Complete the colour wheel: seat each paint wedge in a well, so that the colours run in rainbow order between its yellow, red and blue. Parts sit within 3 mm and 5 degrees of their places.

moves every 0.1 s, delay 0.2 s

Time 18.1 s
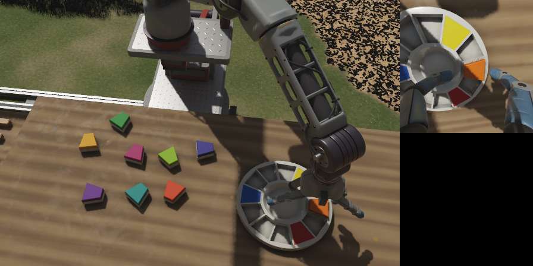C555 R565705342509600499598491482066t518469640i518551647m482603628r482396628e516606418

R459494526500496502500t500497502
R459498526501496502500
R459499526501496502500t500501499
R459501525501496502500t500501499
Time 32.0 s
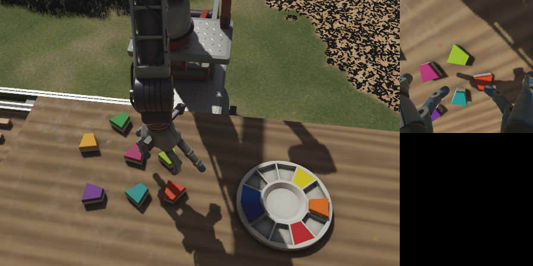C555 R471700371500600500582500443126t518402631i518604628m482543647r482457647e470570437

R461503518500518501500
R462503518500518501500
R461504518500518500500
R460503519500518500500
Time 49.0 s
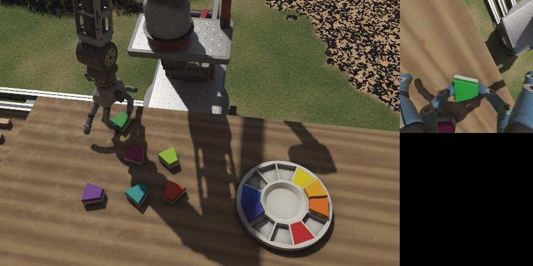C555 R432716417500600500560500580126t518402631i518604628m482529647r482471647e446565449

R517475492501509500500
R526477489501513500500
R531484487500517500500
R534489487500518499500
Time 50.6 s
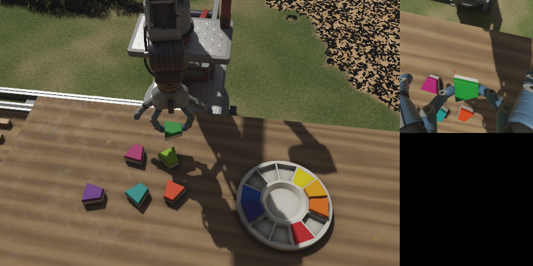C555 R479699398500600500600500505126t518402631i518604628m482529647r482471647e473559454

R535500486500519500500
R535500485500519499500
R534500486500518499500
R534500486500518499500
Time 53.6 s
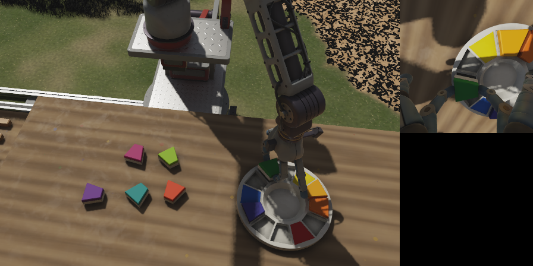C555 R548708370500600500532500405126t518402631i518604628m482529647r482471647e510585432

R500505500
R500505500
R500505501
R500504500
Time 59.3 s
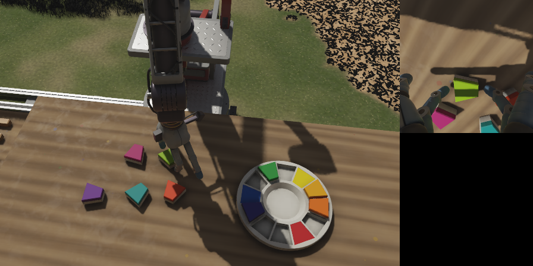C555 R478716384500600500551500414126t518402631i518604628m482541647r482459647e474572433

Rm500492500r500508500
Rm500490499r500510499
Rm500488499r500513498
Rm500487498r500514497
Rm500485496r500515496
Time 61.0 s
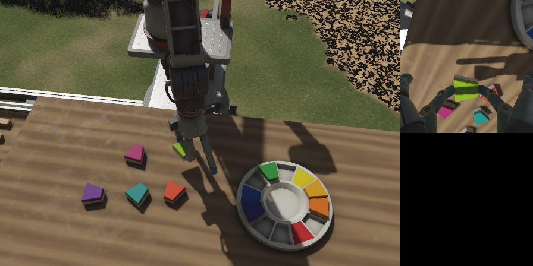C555 R492701381500600500540500408126t518402631i518604628m482529648r482471647e479567441

R549496491500512499500
R549498491500513499500
R550498491500513499500
R550500491500512500500
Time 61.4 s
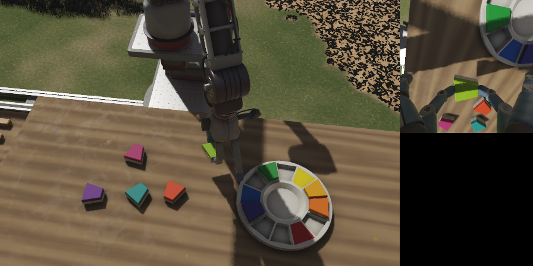C555 R512699377500600500523500403126t518402631i518604628m482529648r482471647e489569440

R549501491500512500500
R549501491500513500500
R548502490500513499500
R548505490499512499500
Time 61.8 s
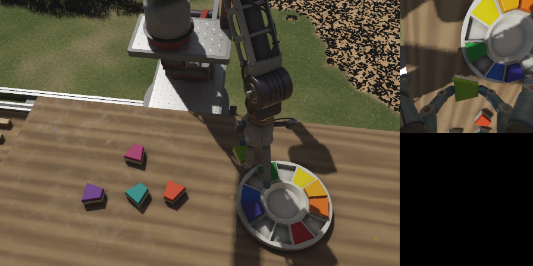C555 R532699374499600500505500400126t518402631i518604628m482529648r482471647e499574438

R546507491499512499500
R541510492500511500500
R533513493500509500500
R522516496
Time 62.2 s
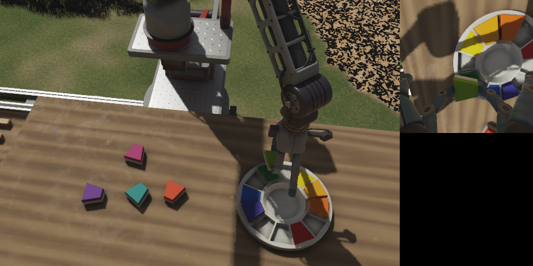C555 R551701370500600500487500401126t518402631i518604628m482529648r482471647e509582435

R511515498499502499500
R504509499
hold
R500500500
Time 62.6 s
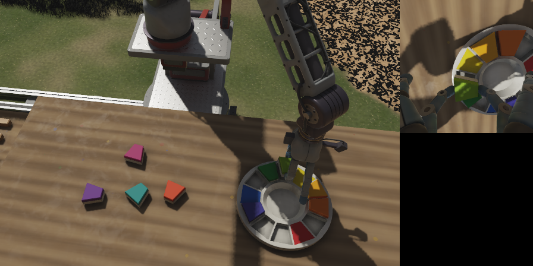C555 R559707368500600500481500402126t518402631i518604628m482529648r482471647e516589431

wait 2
R500501500
R500502500
R500504500
R500505500500499500500
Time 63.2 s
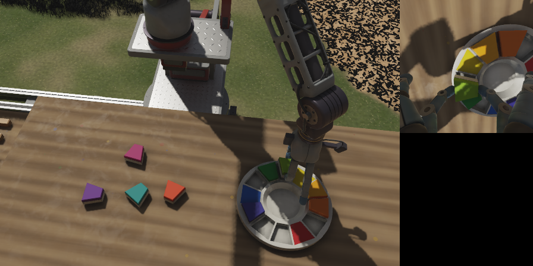C555 R559708368500600499481500402126t518402631i518604628m482529648r482471647e516589431

R500506500
R500505500
R500505500
R500505500
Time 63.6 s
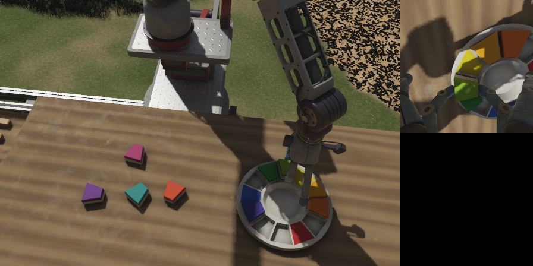C555 R559710368500600499482500402126t518402631i518604628m482529648r482471647e517590431

R500505500
R500504500
R500503501
R500502501
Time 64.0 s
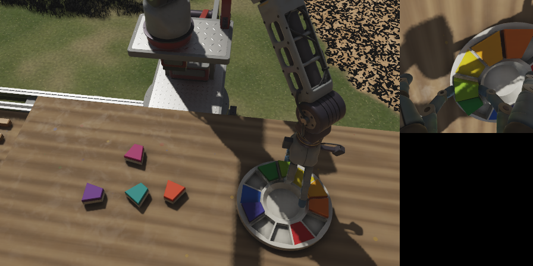C555 R559712368500600499482500402126t518402631i518604628m482529648r482471647e517591430

hold
hold
Rm500513500r500487500
Rm500515501r500485501
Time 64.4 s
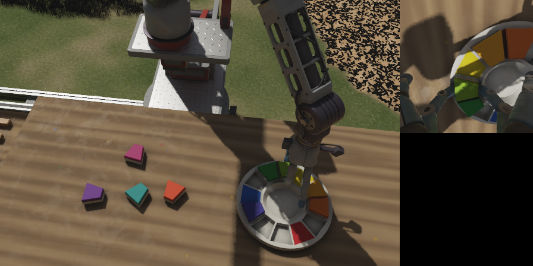C555 R559713368500600499482500402126t518402631i518604628m482529648r482471647e517592430

Rm500516501r500485501
Rm500510499r500490499
Rm500502499r500498499
Rm500498499r500501499
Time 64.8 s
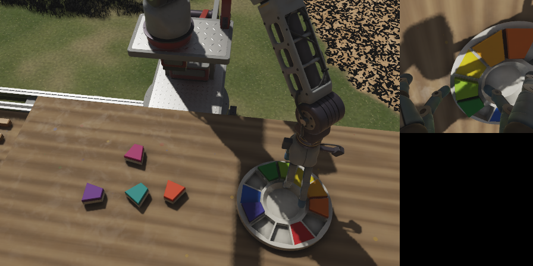C555 R559712368500600499482500402126t518402631i518604628m482544649r482457648e517592430

Rm500497499r500502499
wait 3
R500493500
R498484499
R490476498500502500500
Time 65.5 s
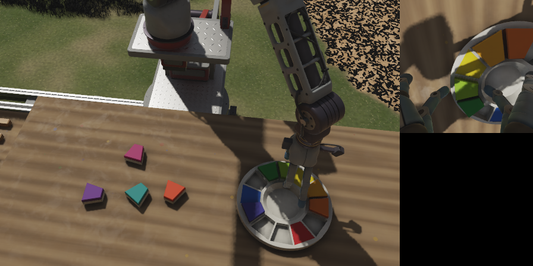C555 R559712368500600500482500402126t518402631i518604628m482542647r482457647e517592430

R479475497501504500500
R467479495500505500500
R458486493500506500500
R453492492500507500500
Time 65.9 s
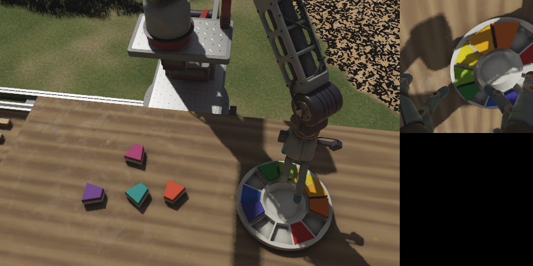C555 R554703367500600500478500402126t518402631i518604628m482542647r482457647e513587432

R453495492501507500500
R453497492500507501500
R453499492500507501500
R453499492500507501500
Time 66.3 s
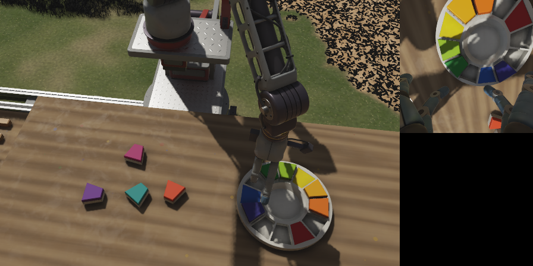C555 R535700364501600500469500405126t518402631i518604628m482542647r482457647e503581432

R453500492500507500500
R452502492500507500500
R452503491500507500500
R452503491500507501500
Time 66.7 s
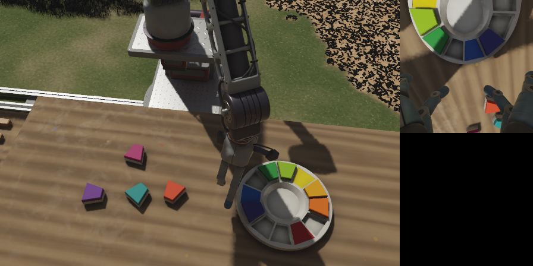C555 R516700361501600500460500408126t518402631i518604628m482542647r482457647e493578431

R452503491500507501500
R453504491500508500500
R453504492500508500500
R453505492500507501500
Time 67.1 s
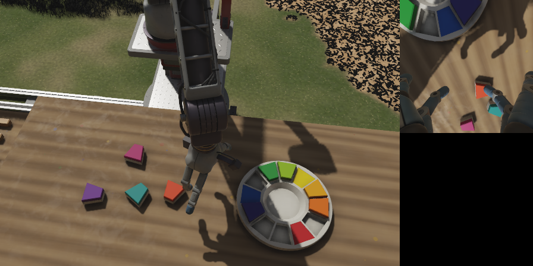C555 R496701357500600500451500413126t518402631i518604628m482542647r482457647e483578429

R453505491500507501500
R453507491500507500500
R453507492500507500500
R458508493500506500500
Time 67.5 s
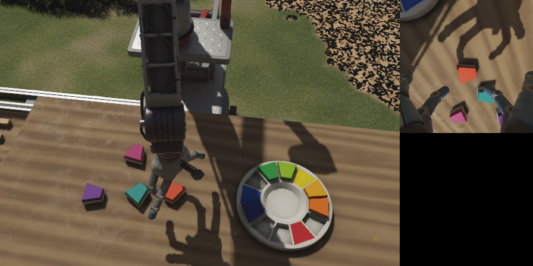C555 R476703354500600500442500419126t518402631i518604628m482542647r482457647e474579426

R466509494500505501500
R476511496500503501500
R486511498500502501500
R494507499
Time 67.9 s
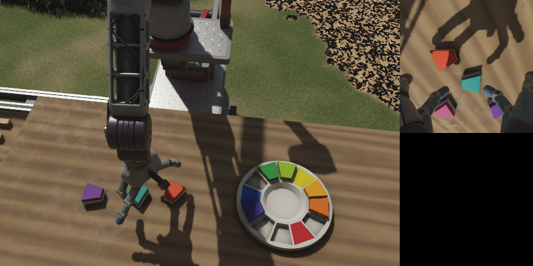C555 R460707351500600500435500424126t518402631i518604628m482542647r482457647e465582423

hold
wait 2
R500502500
R500505500500501500500
R500508500
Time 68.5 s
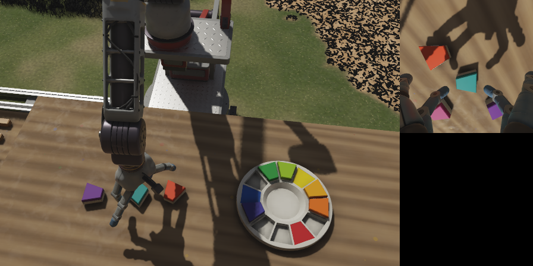C555 R458709351500600500434500425126t518402631i518604628m482542647r482457647e463584421

R501510500
R501511500
R500510501
R500508501
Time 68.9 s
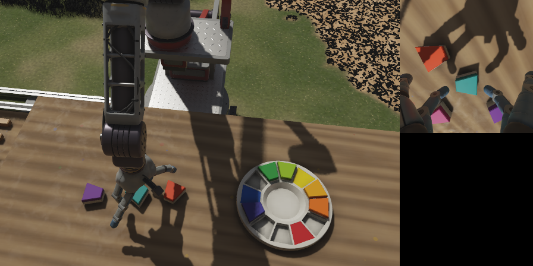C555 R458712351500600500434500425126t518402631i518604628m482542647r482457647e463585420

R500506500
hold
R500501500499501500500
hold
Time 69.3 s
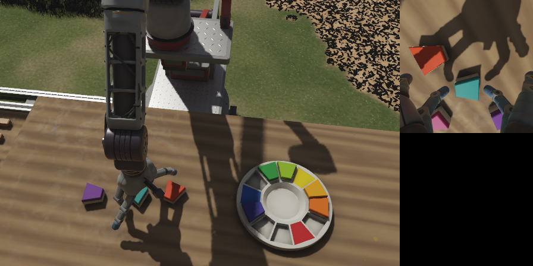C555 R458716351500600500434500425126t518402631i518604628m482542647r482457647e463587418

hold
Rm500490500r500509500
Rm500488500r500512500
Rm500488500r500512500
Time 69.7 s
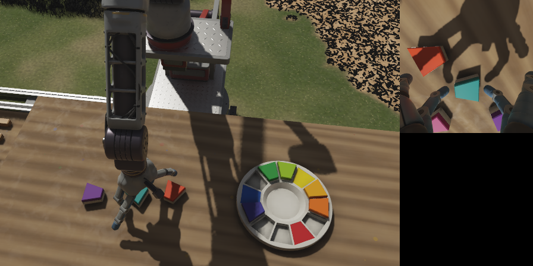C555 R458716351500600499433499426126t518402631i518604628m482542647r482457647e463587419

Rm500489500r500511500
Rr500508500
Rm500491499r500510499
Rm500488498r500512499
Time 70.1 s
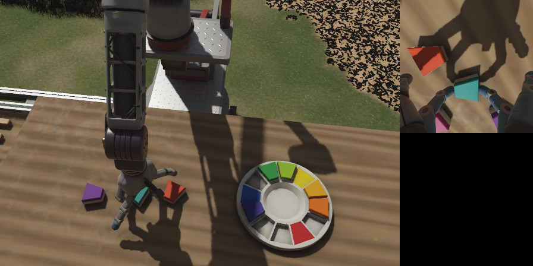C555 R458716351500600500433499426126t518402631i518604628m482530647r482469647e463587419

R500500500m500486497r500513498
Rm500485496r500514497
Rr500515496
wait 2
R500492500
R501483500500501500500
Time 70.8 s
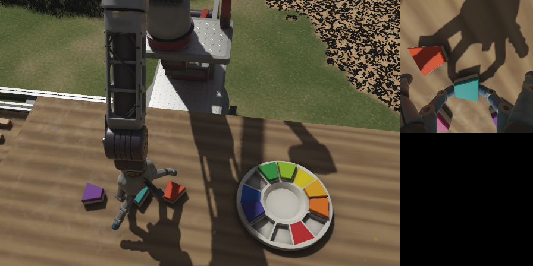C555 R458716351500600500433499426126t518402631i518604628m482529647r482470647e463587419

R507474500500504500500
R515472501500509500500
R523475503500514500500
R528482504501517500500
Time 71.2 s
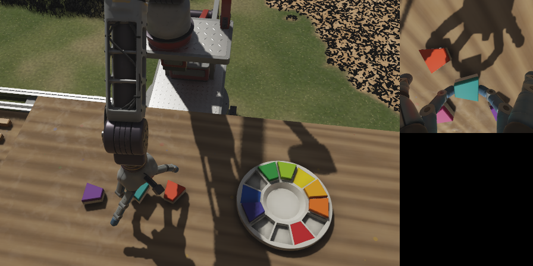C555 R460708351500600500430499428126t518402631i518604628m482529647r482470647e464584421

R531489504501519500500
R531491504500519500500
R531494504500519499500
R531496504500519499500
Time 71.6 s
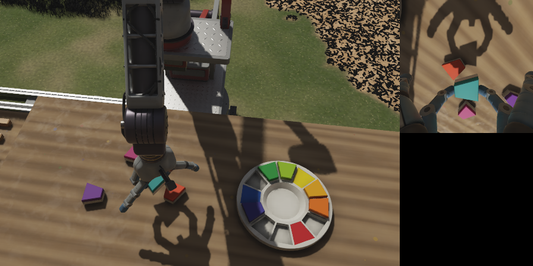C555 R471701353499600500415500448126t518402631i518604628m482529647r482470647e469579425

R531497503500519500500
R532497503500519500500
R531498503500519500500
R531499503500519500500
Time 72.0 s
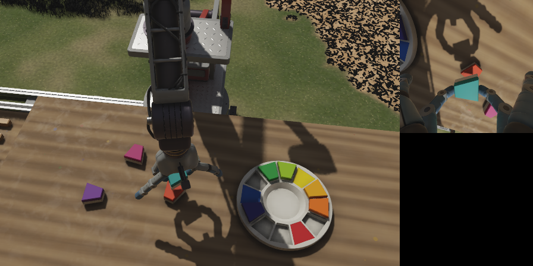C555 R484700354500600500404500472126t518402631i518604628m482529647r482470647e476578427

R532499503500519500500
R532500503500519499500
R531500504500519499500
R531500504500519500500
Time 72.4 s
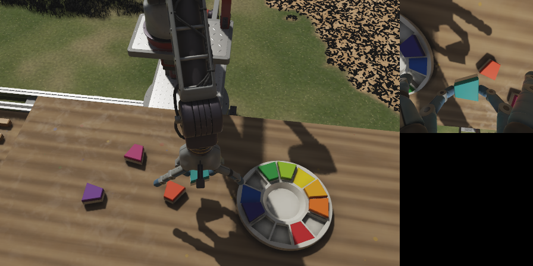C555 R497699356500600500400500500126t518402631i518604628m482529647r482470647e482578428

R531501504500519500500
R531502503500519500500
R531503503500519500500
R532504503500519500500
